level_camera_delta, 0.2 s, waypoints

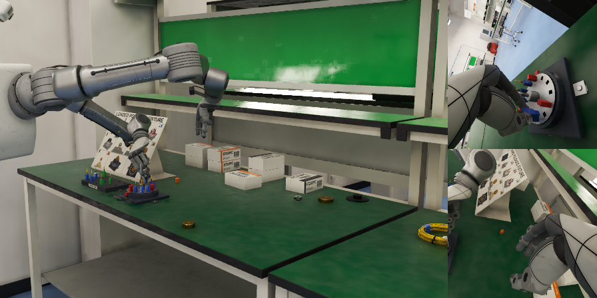R -83 273 1877, -9 100 0, -22 -2 98, 40, tips 14 23 134, 26 79 135, 7 79 135, -11 43 71. L -296 436 1884, 45 86 -23, 31 9 95, 0, tips 17 -40 133, 18 -62 135, 7 -49 67, -11 -46 60. Base. Camera 515, 0 18 98, 100 0 0

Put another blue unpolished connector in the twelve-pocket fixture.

R500500500500500500501t500499500i500500500m500500500r500500499 L501505501500498500500t505460478i508539476m500500501r500501501
